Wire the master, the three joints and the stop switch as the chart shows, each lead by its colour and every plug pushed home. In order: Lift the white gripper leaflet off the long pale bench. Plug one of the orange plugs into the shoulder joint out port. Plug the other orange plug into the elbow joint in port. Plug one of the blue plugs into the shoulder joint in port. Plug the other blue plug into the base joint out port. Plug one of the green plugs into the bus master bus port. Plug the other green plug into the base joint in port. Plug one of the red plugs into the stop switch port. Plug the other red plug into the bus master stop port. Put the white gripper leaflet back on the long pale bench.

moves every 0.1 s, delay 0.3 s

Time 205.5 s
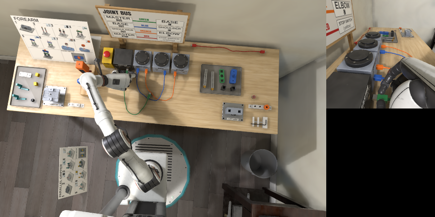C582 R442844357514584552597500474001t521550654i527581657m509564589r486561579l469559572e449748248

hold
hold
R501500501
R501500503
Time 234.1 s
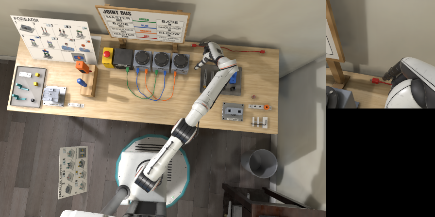C582 R554840383450586506520505598098t521484675i522646677m509562605r486557594l470555585e524773262

R494500506
R488502512501500500500
R486505514502500499500
R489507511
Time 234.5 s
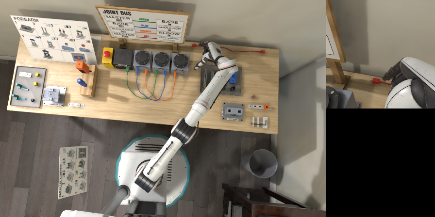C582 R553840383450586506520505598098t521484675i522646677m509562605r486557594l470555585e523773261

R494508507
R498508504
R499504502
hold
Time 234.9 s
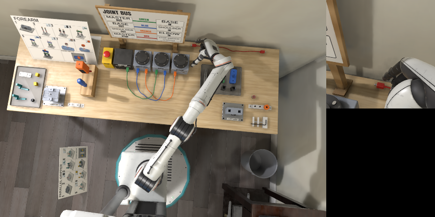C582 R548843389451587507520504598098t521484675i522646677m509562605r486557594l470555585e521775264

hold
hold
R500500499501500500500
R500502499
R500503499
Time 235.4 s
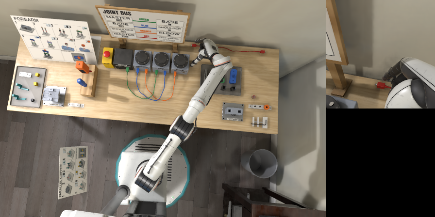C582 R548845390451587507520503598098t521484675i522646677m509562605r486557594l470555585e522777265

R499504499
R499503499
R499502499
R499502499
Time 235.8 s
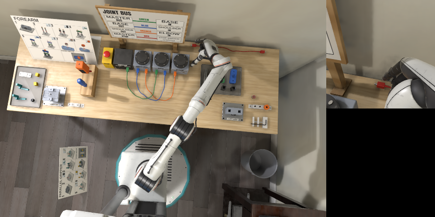C582 R548846390451587508520503598098t521484675i522646677m509562605r486557594l470555585e522777265

R499502499
R499502499
R499501499
R499501499
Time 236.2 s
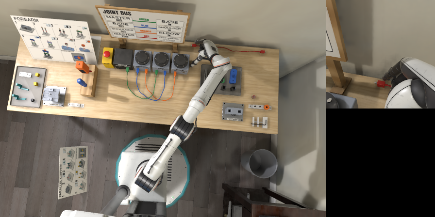C582 R548847390451587508520503598098t521484675i522646677m509562605r486557594l470555585e522777265

R500501499
R500501499
hold
Ri499504499
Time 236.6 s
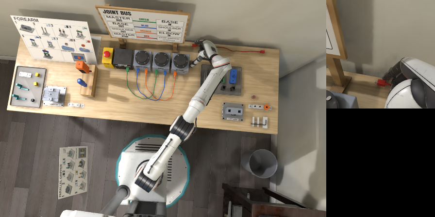C582 R548848390450587508520503598098t521484675i522646677m509562605r486557594l470555585e522777265

R499499499
Ri499503499
Ri499502499
hold
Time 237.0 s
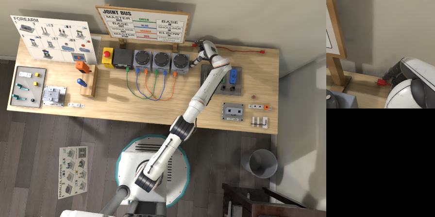C582 R548849390451587508520502598099t521484675i522647677m509562605r486557594l470555585e522777265

hold
hold
Ri500499500
Ri500499501
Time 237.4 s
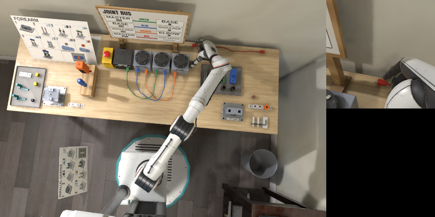C582 R548849390451587508520502598100t521484675i521650675m509562605r486557594l470555585e522777265

R499498492
R498498484i500498501
R498498479500499500500
R497498478
R497499478
R497498479
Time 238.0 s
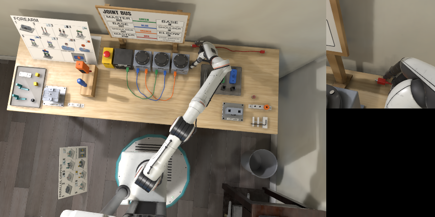C582 R548849387451587508520502598100t521484675i521649676m509562605r486557594l470555585e521773263

R498495483
R498491488
R499489494
R500489498
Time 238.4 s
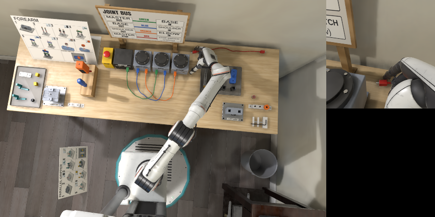C582 R547849378451587508519502598099t521484675i521648676m509562605r486557594l470555585e520764257

R500491500500500500500
hold
hold
hold
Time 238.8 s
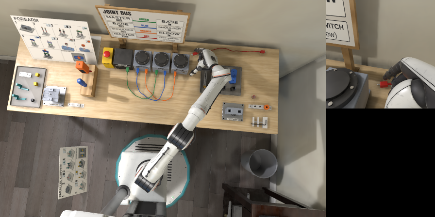C582 R547845375450587508519502598099t521484675i521648676m509562605r486557594l470555585e519761255

hold
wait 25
R502490497500498501500t500504501i500490502
R505481495501495501500t500509502i500484502
R507477494501493501500t500511501i500485501
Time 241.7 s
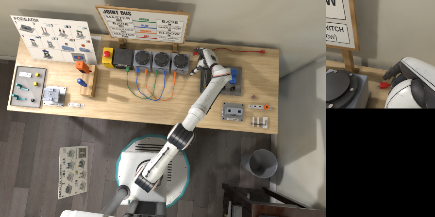C582 R547844375450586508519502598099t521484675i521648676m509562605r486557594l470555585e519761255

R505478494501493502500t500513500i500489500
R505480494501494502500t500510500i500489500
R505482494501495502500t500510500i500489500
R503489496t500511500i500489500
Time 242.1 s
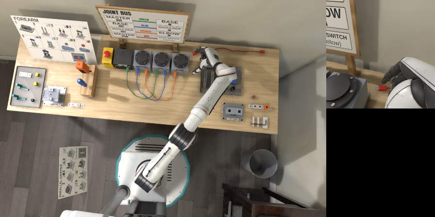C582 R549837373449586505512501599080t521495677i521631678m509562605r486557594l470555585e520762255

Rt500510500i500489496
R498500500500499500500t500510500i500489488
Rt500509499i501488480
Rt500509495i502490484
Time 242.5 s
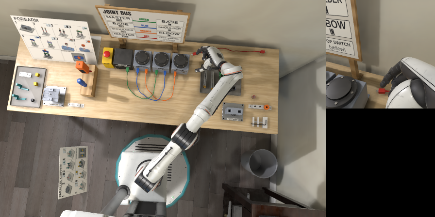C582 R551831371447585503506500600058t521509677i521616678m509562605r486557594l470555585e523764255

Rt500509489i502490491
Rt501509483i501497498 B501499500
Rt501507486i501496499 B506491500
Rt502509489i501497500 B514478500
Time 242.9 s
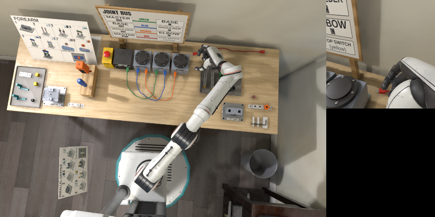C582 R550831371447585503506500600038t522522674i523600658m509562605r486557594l470555585e523765255

Rt501507497i500499500 B522466500
R502500499t500502501i500497499m500500499r500500498l500500499 B526461500
Rt500498499i500499500m499500500r500501500l501500500 B524464499
R499498499t500500498r500501500 B518472499
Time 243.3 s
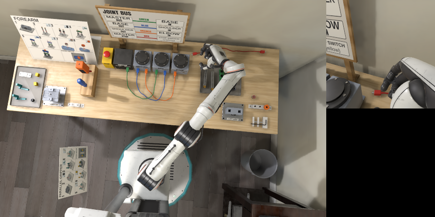C582 R556831375447585503506500600024t523533656i525595656m509562605r486557594l470555585e527765258

Rm500500501r500500501l500500501 B510486500
Rt501506499
Rt501506498i500496498m500500499r500500499l500500499
Rt500501500i499500500m499500500r500500499l501500499
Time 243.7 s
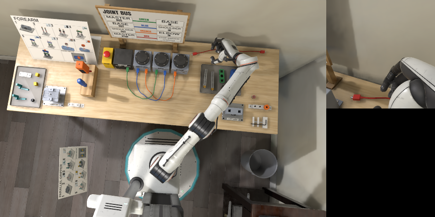C582 R572831383447585503506500600022t523534655i525594656m508562605r486558594l470555585e544765267

Rt500501500i500499500m500500501l501500500
Rt500504499i500496499m500500498r500500498l500501498
Rt500501500i500501500m500500501r500500501l500500501
Rm500500501l500500501
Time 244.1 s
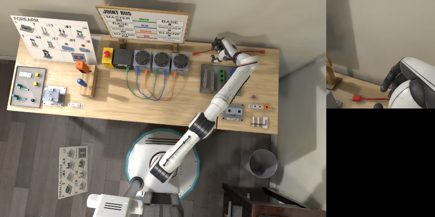C582 R571831384447585503506500600017t524539654i524593656m508562605r486557593l470555584e544765268

hold
hold
R490509505500495500500
R481520512499489500500
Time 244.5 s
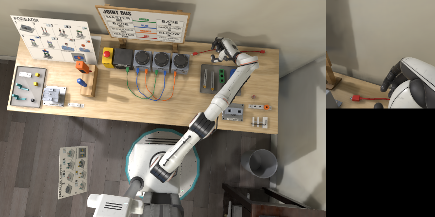C582 R572831384447585503506500600016t524540654i524593656m509562605r486557594l470555585e544765268

R475528516499486501500
R475527515500485501500
R477524513501487500500
R481519510501490500500
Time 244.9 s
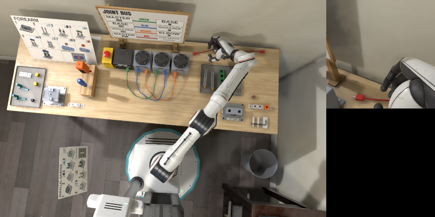C582 R568835386447585498498501600017t524539655i524594656m509562606r486557594l470555585e545771272

R489509505501495500500
hold
hold
hold
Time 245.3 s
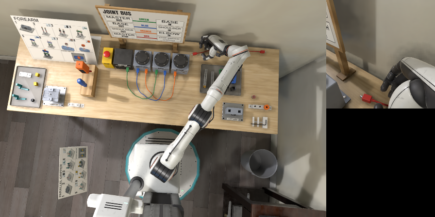C582 R558846391448585488478501598017t524539654i524594656m509562606r486557594l470555585e546787281

hold
hold
hold
R500499500
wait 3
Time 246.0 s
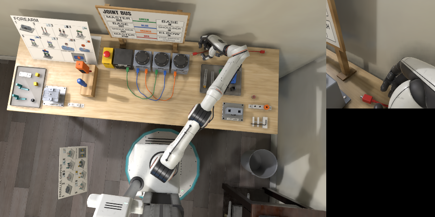C582 R557847392448585488477500597017t524539654i524594656m509562606r486557594l470555585e546789282

R494500497
R487502496500501500500
R483503495
R484504494500502500500
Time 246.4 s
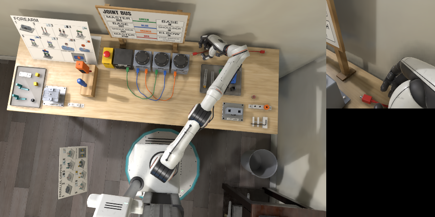C582 R558847392448585488477500597017t524539654i524594656m509562606r486557594l470555585e546789282

R488508495
R492510497
R496507499
R499501499
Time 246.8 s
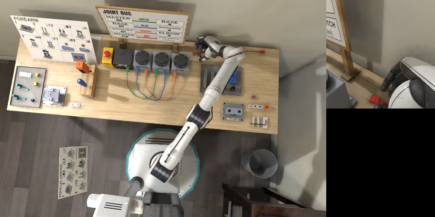C582 R551849390448585489479500598017t524539654i524594656m509562606r486557594l470555585e542779279

hold
hold
hold
R500500499
R500501499501500499500
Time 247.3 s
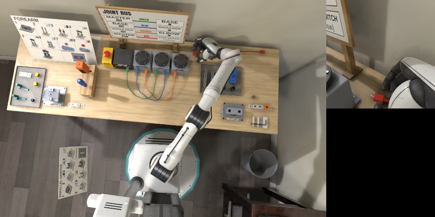C582 R550852390448585489480500598017t524539655i524594656m509562606r486557594l470555585e541777279

R499501500
R499501500
hold
R500501499
R499501499
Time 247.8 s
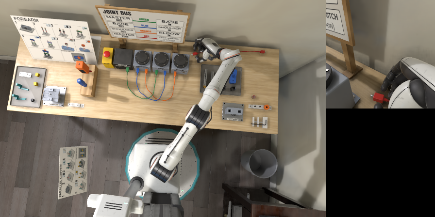C582 R550852390448585490480500598017t524539655i524594656m509562606r486557594l470555585e541777279

R499502499
R499499499
hold
hold
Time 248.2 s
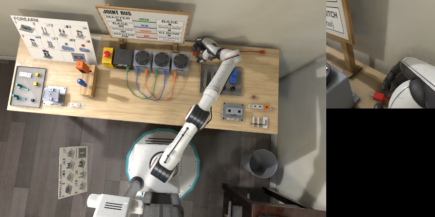C582 R550853390449585490480500598017t524540654i524594656m509562606r486557594l470555585e541777279

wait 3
R500498499
Rt500503500i500498500
Rt500506500i500496500
Ri500495500
Ri500495500
Ri500495500
Rt500501500i500495500
Rt500502500i500495500
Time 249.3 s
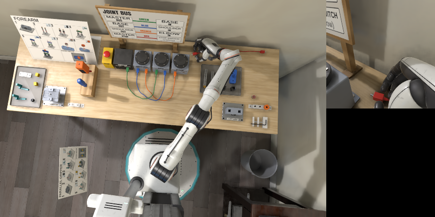C582 R550853390448585490480500598009t524545654i525590656m509561605r486557594l470555585e541777279

Rt500503500i501495500
Rt500504500i501495500
Rt500504500i501495500
Rt501503499i501496498r500500499
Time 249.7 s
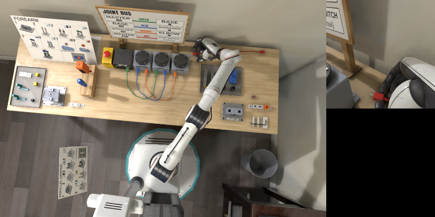C582 R550853390448585490480500598005t524547654i525585657m509561605r486557594l470555585e541777279

Rt502511494i502488493m500500496r500500496l501501497
Rt503519489i504481487m500499495l501501496
Rt503521489i504479487m500500495r500500496
Rt503522489i505478487m500500495r500500496l501501496
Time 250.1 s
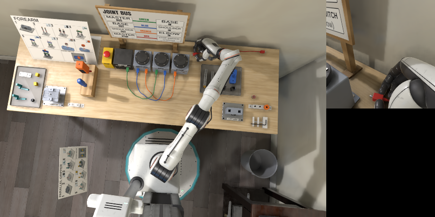C582 R550853390448585490480500598002t524549655i526582658m509561605r486557594l470555585e541777279

Rm500500495r500500496
Rm500500496r500501496l500501497
Rm500500496r499501496l500500497
Rm500500496r499501496l500501497
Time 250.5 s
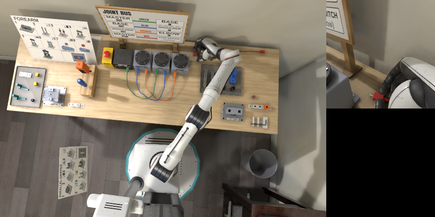C582 R550853390448585490480500598000t525550654i526581656m509561598r486557588l470557579e541777279

R499498499500501500500m500500496r500501496l500501497
R500493499499502500500
R501488498498504499500m500502498r500502497l500501497
R501482497497506499500
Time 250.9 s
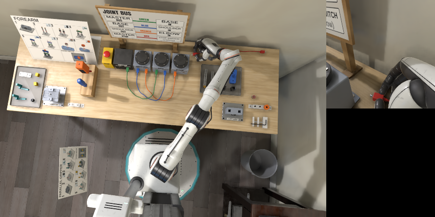C582 R550853390448585490480500598000t525550654i526581657m509561593r486558583l469558575e541777279

R502478496496507499500
R505475497496508498500m500501499r499502499
R507472498496510498500
R508466498496513497500
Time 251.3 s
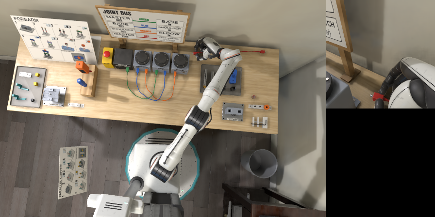C582 R550847389448585490487503599001t525550654i526581657m509563590r486560580l469559572e540773277

R510461497496515497500
R511456496496517497500
R513452496497519497500
R514448496499521497500
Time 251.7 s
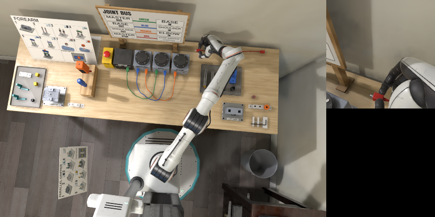C582 R554835389449586494505510599002t525550654i526581657m509564589r486561579l469560572e537764272

R516447496500522498500
R517446497502523499500
R518447498503523499500
R516449498504521499500
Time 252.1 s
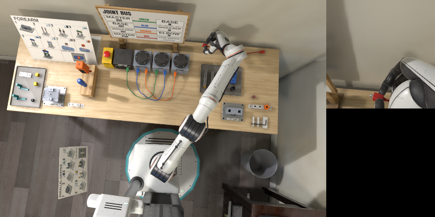C582 R560814388451587506535513593002t525550654i526581657m509564589r486561579l469560572e531753264

R514452498506520500500
R512455498507518500500
R510458497507517501500
R508460498507516501500
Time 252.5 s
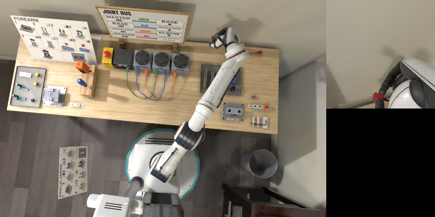C582 R568792389456586526564509577002t525550654i526581657m509564589r486561579l469560572e526744255

R506461497508515501500
R503463497508513502500
R500465497508511502500
R497469498507510502500
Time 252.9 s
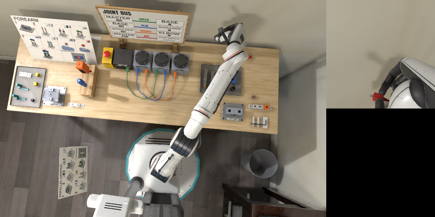C582 R573773389464581546581503558002t525550654i526581657m509564589r486561579l469560572e521739249

R494471497506508502500
R492472496506508502500
R491472496505507502500
R488472496505507502500
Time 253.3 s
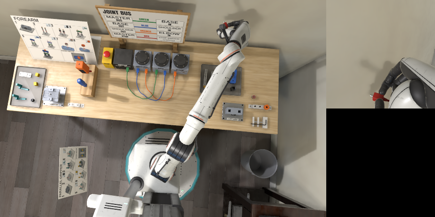C582 R573759389470574560590501544002t525550654i526581657m509564589r486561579l469560572e516736243

R488474496504507501500
R487474495503506501500
R487475495503506501500
R486476493502507501500
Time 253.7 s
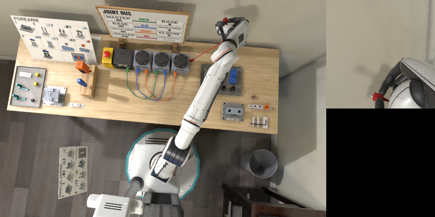C582 R570748388474568568594501535002t525550654i526581657m509564589r486561579l469560572e513734239

R484477489502508501500
R482482480501509501500
R482487472499510501500
R483489469499509500500
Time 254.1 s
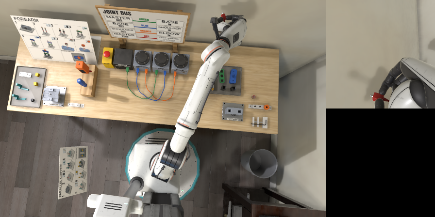C582 R565737387480565574597501525002t525550654i526581657m509564589r486561579l469560572e509732237

R484492470499508500500
R485494471499508500500
R485494472499508500500
R485497467500507500500
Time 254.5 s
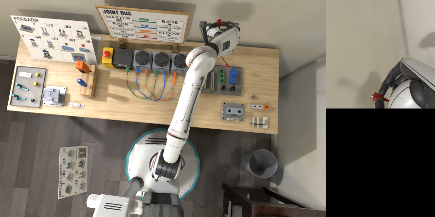C582 R557730375492564577600501509002t525550654i526581657m509564589r486561579l469560572e503730227

R486502462500507500500
R489504464500505500500
R491504470499504500500
R493504476499503500500
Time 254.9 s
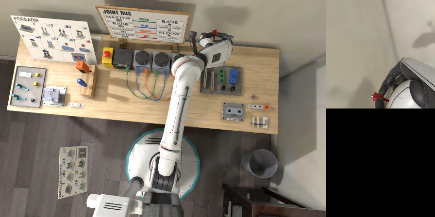C582 R551729361501563578600501497002t525550654i526581657m509564589r486561579l469560572e499728216

R494503481499502500500
R495503485499501500500
R497503488500501500500
R498502493
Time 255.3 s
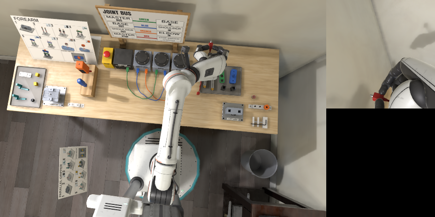C582 R548730349507562578600501491002t525550654i526581657m509564589r486561579l469560572e497729203

R499500497
R500500500499500500500
Rt502522489
hold
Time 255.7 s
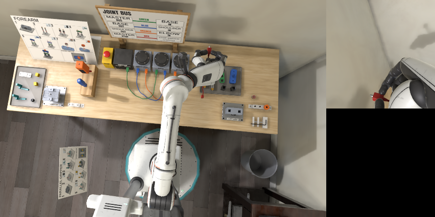C582 R546731345508561579599500490002t525550654i526581657m509564589r486561579l469560572e497729197

B500501500
B497507500
B493517500
B489528500
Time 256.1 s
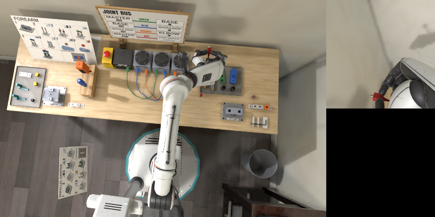C582 R547731345508562578599500490002t524550654i526581657m509564589r486561579l469560572e497729198

B486538500
B482547500
B479553500
B478557500
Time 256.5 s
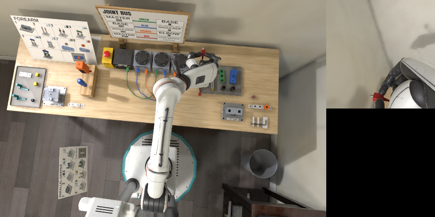C582 R538731342508562578599500490002t524550654i526581657m509564589r486561579l469560572e490729195

B477559500
B477559500
B478557500
B480553500
